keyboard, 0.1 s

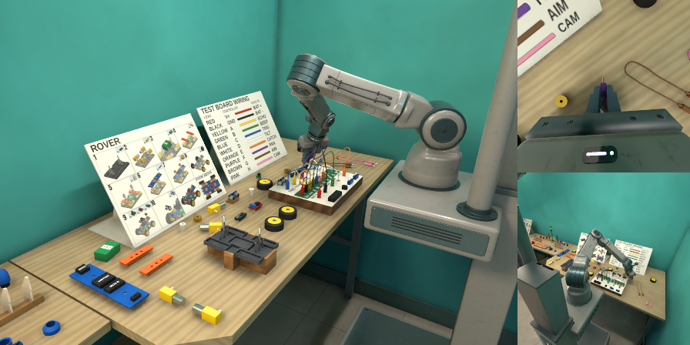R 204 568 1535, -17 90 40, 91 -1 40, 11. Base. Camera 609, 1 38 93, 100 -2 0

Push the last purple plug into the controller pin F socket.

> d1 r13 k3 e1 l1 x10
